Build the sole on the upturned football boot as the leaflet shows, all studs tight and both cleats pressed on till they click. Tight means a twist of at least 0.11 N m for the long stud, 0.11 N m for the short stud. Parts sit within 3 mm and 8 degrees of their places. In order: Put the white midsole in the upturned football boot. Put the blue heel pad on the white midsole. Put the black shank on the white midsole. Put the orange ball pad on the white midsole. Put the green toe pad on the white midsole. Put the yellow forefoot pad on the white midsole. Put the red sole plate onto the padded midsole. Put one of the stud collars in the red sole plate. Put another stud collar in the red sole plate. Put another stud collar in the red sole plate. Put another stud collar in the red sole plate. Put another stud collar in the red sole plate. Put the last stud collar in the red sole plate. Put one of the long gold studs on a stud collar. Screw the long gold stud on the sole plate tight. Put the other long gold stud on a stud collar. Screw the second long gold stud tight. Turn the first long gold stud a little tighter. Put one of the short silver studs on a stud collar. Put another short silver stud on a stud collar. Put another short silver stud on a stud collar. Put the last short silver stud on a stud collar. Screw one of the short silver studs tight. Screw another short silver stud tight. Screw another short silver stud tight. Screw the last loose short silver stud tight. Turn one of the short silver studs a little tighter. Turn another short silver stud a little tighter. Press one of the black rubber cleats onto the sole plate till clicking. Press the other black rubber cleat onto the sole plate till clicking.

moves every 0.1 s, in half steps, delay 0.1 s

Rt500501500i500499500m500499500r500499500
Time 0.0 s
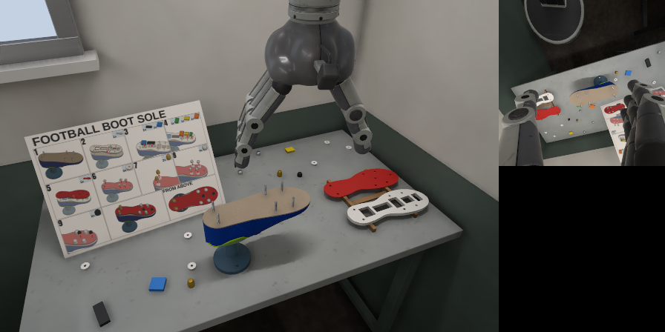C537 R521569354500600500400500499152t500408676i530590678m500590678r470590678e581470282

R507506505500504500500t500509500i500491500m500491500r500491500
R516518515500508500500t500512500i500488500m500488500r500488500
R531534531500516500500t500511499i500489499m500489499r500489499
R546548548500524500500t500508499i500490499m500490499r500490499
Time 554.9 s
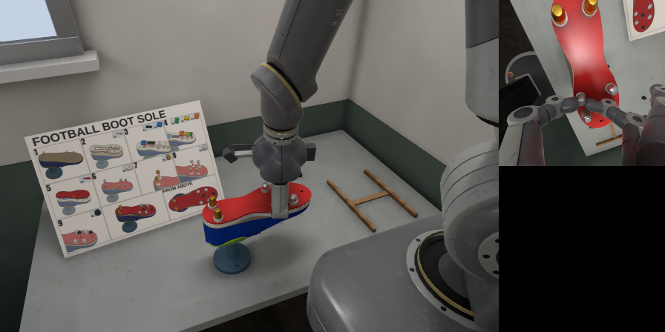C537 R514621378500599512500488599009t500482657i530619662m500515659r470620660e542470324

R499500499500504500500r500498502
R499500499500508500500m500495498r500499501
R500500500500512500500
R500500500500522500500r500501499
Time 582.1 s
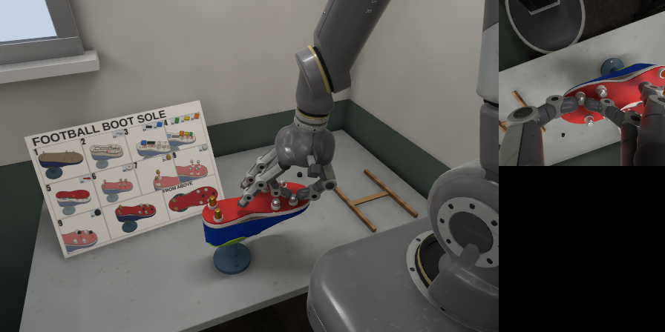C537 R523620382489599500401489502008t500482658i530604672m500514661r470601674e555469333

Rt500514492i500495502m500476482r500498501
Rt500507496i500499500m500487492r500499500
Rt500499500i500503498m500499500r500501500
Rt500498500i500504498m500501500
Rt500497500m500503500r500501500
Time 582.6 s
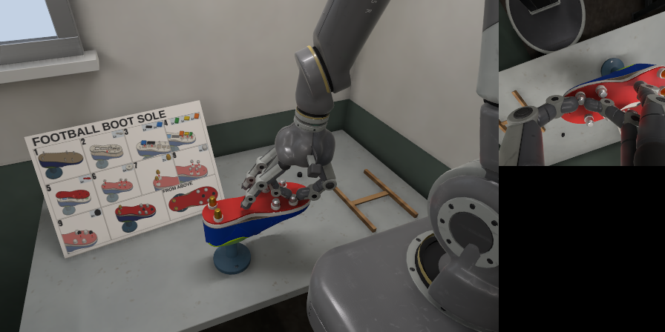C537 R523620382489599500401489502009t500482658i530599674m500514661r470600674e555469333

Rt500496500m500505500
Rt500494500i500507496m500508500r500506496
Rt500496500i500513492r500512492
Ri500515490r500514491
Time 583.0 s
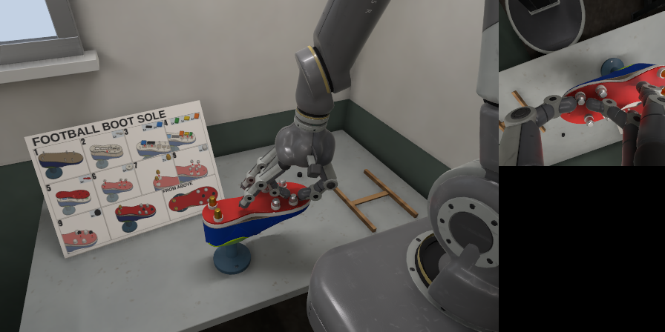C537 R523620382489599501401489503017t500478658i530603672m500518661r470602674e555469333

Ri500514490r500515489
Ri500511492m500500499r500512490
Ri500507494r500509493
Rt500501500
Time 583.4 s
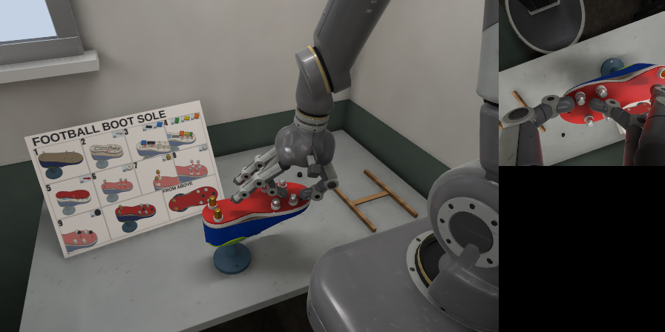C537 R523620382489599501401489503023t500476658i530621660m500522661r470619662e555469333

Ri500502498r500503498
hold
hold
R499484501
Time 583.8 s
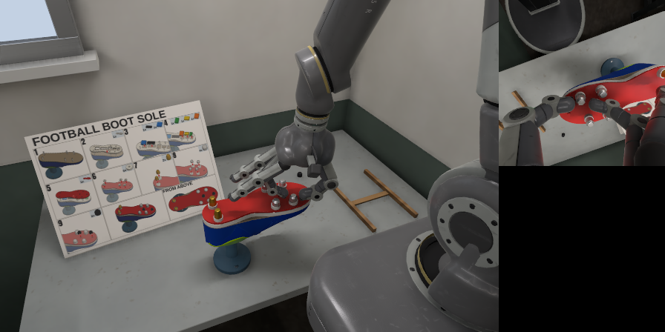C537 R523620382489599501401489503022t500476658i530625657m500521660r470625657e555469333

R497466506500504500500
R488464522501522499500
R475472538501544499500
R466482546500556497500
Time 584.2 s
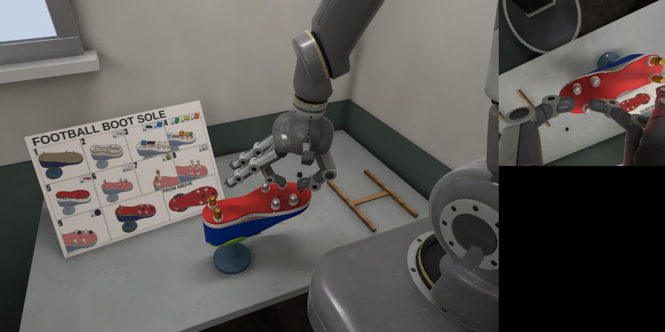C537 R522615384489599502401489510022t500476658i530625657m500521660r470624658e556468329

R463488552502560496500
R463490552502560496500
R465490553502560496500
R463490555502562496500
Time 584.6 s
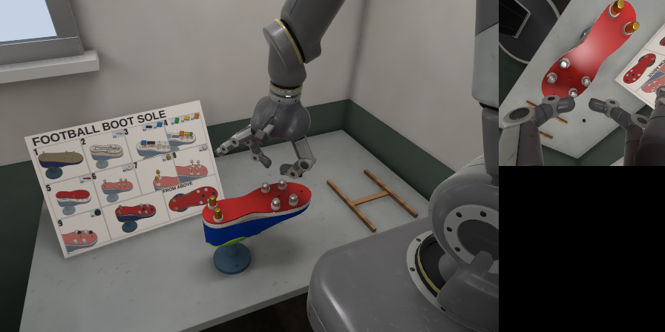C537 R514611396494600507418491557022t500476658i530625656m500522660r470624658e551469333

R462492556502562496500
R462496556502562496500
R463500555502560496500
R468516551500560497500
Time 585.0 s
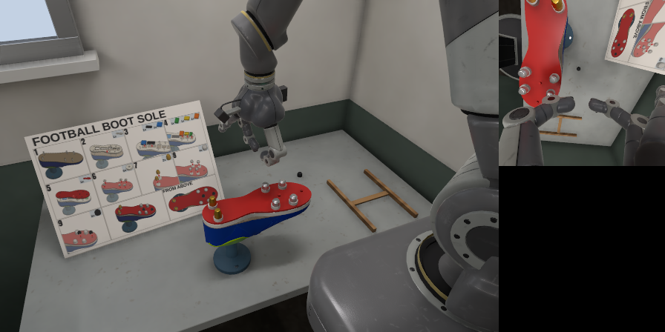C537 R505610409502600508453494588022t500477658i530625656m500522660r470624658e541473338

R472534544500562497500
R481552530499562496500
R488562514500560497500
R499566501500560497500
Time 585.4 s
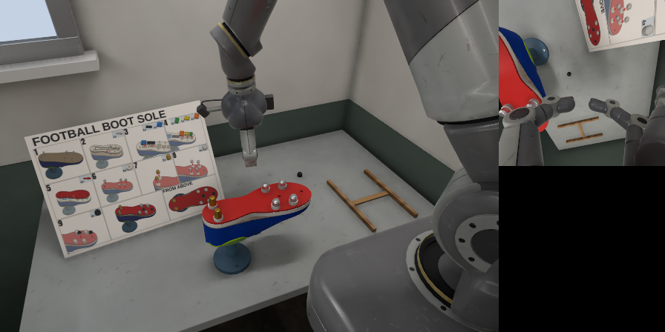C537 R500619417508600504499496600022t500477658i530625656m500522660r470624658e527482347

R506566492499560499500
R509564486497560500500
R511564482497560500500
R511562482499560499500e462538515
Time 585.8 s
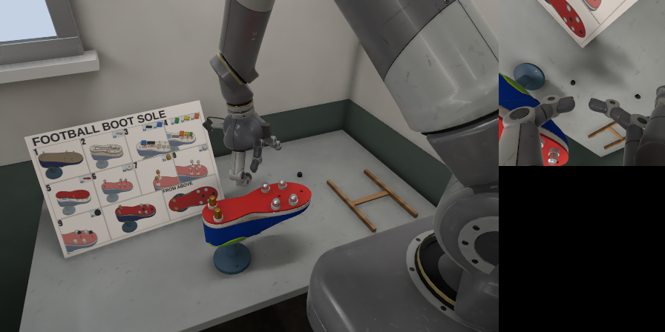C537 R501631415511599499539497592022t500477658i530625656m500522660r470624658e517491352

R512562481497560500500e465540515
R511562479496560501500e473538521
R514560482496560501500e480536526
R513552488497552500500e486532523
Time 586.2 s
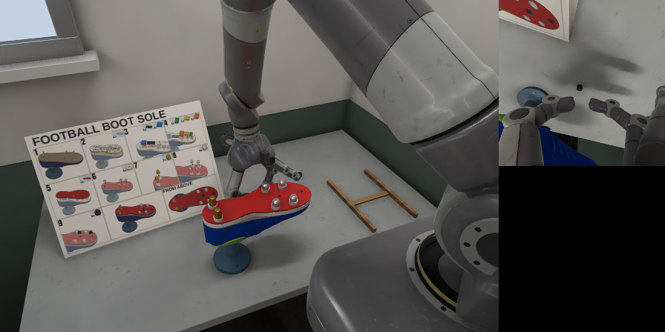C537 R504647410509599490580499560022t500477658i530625657m500522660r470624658e510500356

R511542488499540501500
R505528490499526501500
R503516494500514500500
R500508497
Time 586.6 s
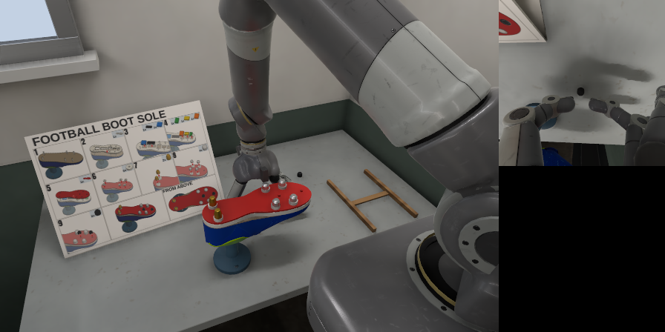C537 R505655408505599487593500536022t500477658i530625657m500522660r470624658e507506360

hold
hold
hold
hold
R501510499
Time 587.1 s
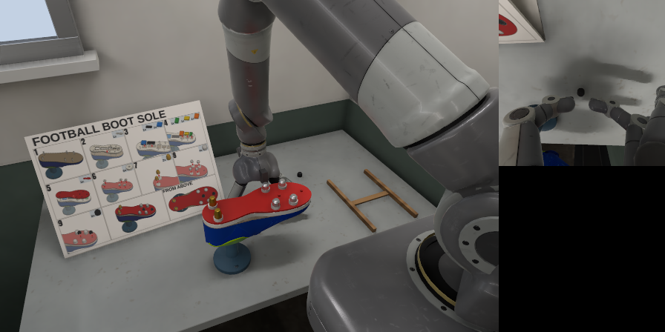C537 R505656408505599487594500535022t500477658i530625657m500522660r470624658e507506361

R501520499
R501528499499500501500
R501530499
R501524499
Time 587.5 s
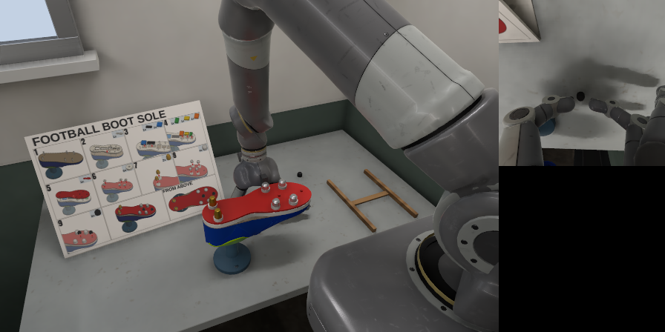C537 R506661408505599486594500535022t500477658i530625657m500522660r470624658e506509363

R500514500
R500506497
hold
hold
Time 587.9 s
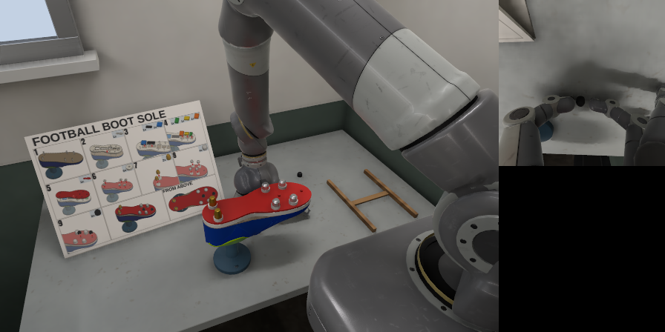C537 R506664407505599486594500535022t500477658i530625657m500522660r470624658e506511364

R500500500
Rt500504500m500496500
Rt500505500m500495500
hold
Rt500504500m500495500
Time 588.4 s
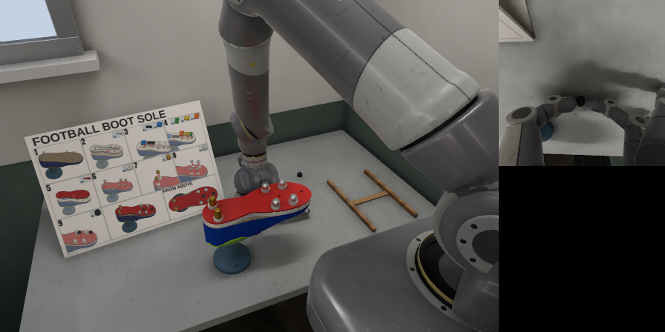C537 R506664407505599486594500535015t500480658i530625657m500518660r470624658e506511364

Rt500503500m500495500
Rt500503500m500495500
Rt500504500m500495500
Rt500502498i500499501m500496497
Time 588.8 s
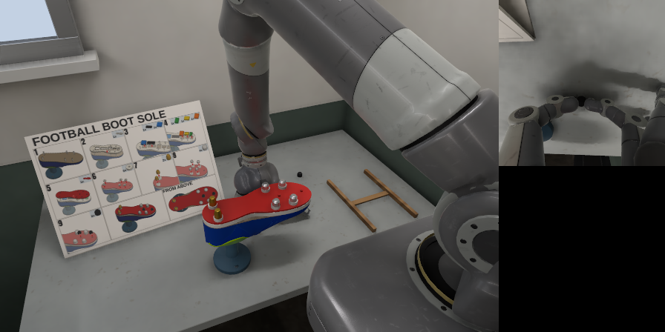C537 R506663407505599487594500535009t500482659i530625657m500514661r470624658e506511364

Rt500507495i500494505m500487492r500497502
Rt500512491i500493506m500479485r500493506
Rt500514490i500492506m500477484r500491508
Rt500516490i500492506m500476484r500492506
